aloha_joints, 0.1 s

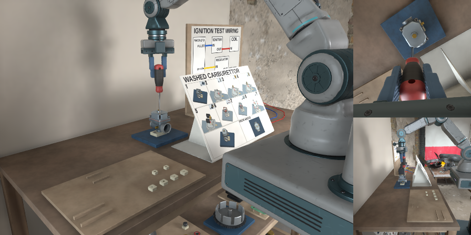R joints 7 37 23 81 -15 65 36, 633 82 258, -1 0 -100, -31 -95 0, 31. Torso joints 614. Base. Camera -223 633 407, 77 -57 -30, -60 -80 0
[0.117, 0.640, 0.402, 1.420, -0.258, 1.141, 0.636, 0.28, 0.614, 0.000, 0.000, 0.000]

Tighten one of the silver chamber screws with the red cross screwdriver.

[0.149, 0.639, 0.467, 1.368, -0.286, 1.208, 0.377, 0.20, 0.614, 0.000, 0.000, 0.000]
